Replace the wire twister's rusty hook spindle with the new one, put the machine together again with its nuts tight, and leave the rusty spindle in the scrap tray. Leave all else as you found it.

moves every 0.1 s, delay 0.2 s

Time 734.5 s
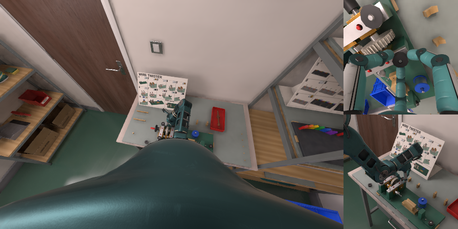C560 R502701345500600500593500536027t500477652i519511652m481511652e508641286

R500500500500529500500t500516492i479488487m521488487
R500500500500543500500t500526485i468481476m533481475
R500500500500547500500t500529483i466480473m535480472
R500500500500548500500t500532479i463478467m538478466
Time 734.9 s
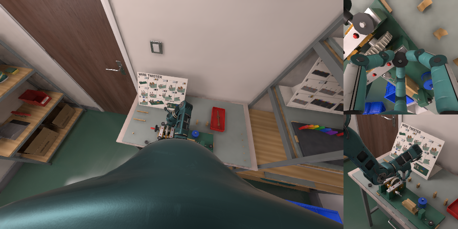C560 R502702345500600500600500508023t500479651i516509651m483510652e507643283

R499499501501548500500t500533479m538478466
R499499501501547500500
R499499501501547500500
R499499502500548499500
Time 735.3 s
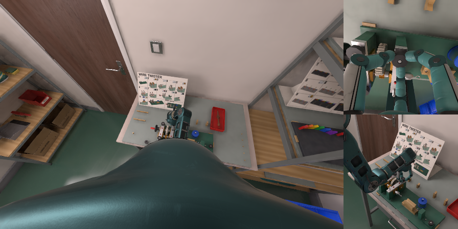C560 R502702345500600499580500441021t500480651i515509651m484509651e505647271

R500499502500548499500
R500499502501537500500t500518491i479488486m522487486
R500499502501518500500t500499500i499500500m501500500
Ri501500500m499500500
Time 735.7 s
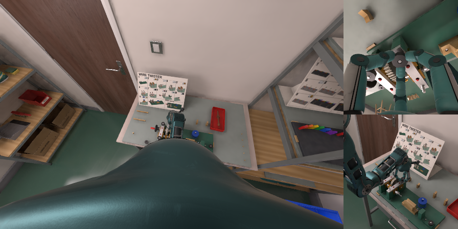C560 R502702345500600499524499403021t500480651i515509651m484509651e503648263

Rt500498500i501500500m499500500
Rt500498500i501500499m500500499
Rt500498500i501501499m499500499
R500500501
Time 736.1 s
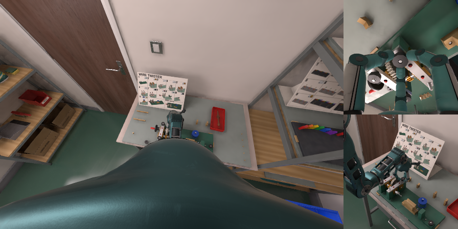C560 R502701345499600500515500401027t500477651i518510652m481511652e502649262

Rt500501500
R500500500500490499500t500501500
R500501499500472499500
R501500499500459500500m501499499
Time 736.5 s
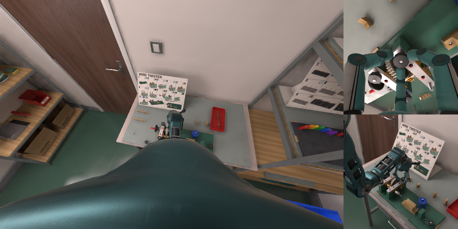C560 R502701345500600500517500401030t500476651i519511651m480512652e502649262

R501500500500455501500
R500500501499454500500i501501500m499501500
R500500501500454500500t500499500i502501501m498501501
R501500501500455500500m498501501
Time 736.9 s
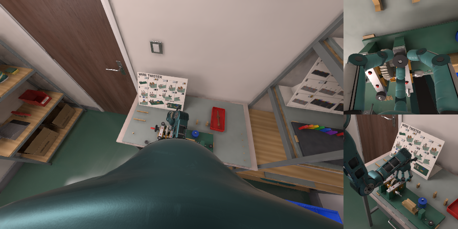C560 R502702345500600500569500428029t500477651i519511651m480511651e504648266

R501500500499455500500
R500499500499455500500t500498501i502501501m498501501
R500499500500455501500t500498501
R500500501500462501500t500498501
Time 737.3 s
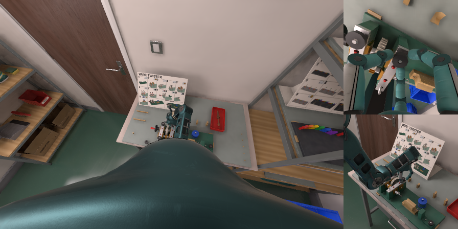C560 R502701345501600500599499488032t500476651i521512652m479512652e506645277

R499500501499475500500i501501500
R499500500499488499500t500499500
R500500500500496500500
hold
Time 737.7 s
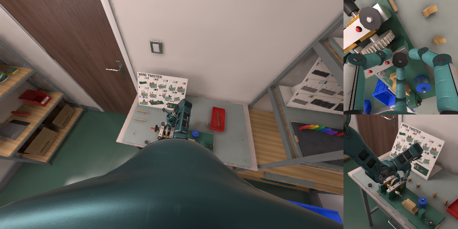C560 R501701345500600500594500535036t500474652i523513652m477513653e507641286

hold
Rt500505500i496498500m504497500
hold
Ri496498500m505497500
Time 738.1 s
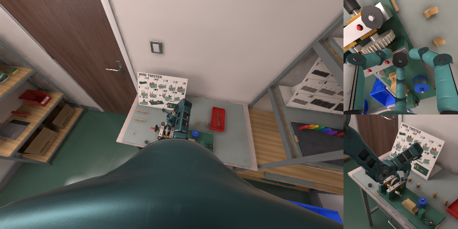C560 R501701345500600500593500536036t500473652i523513652m477513653e507641287

Rt500504500i496498500m504498500
Rt500510496i488493494m513493494
Rt500520490i476486485m525485484
hold
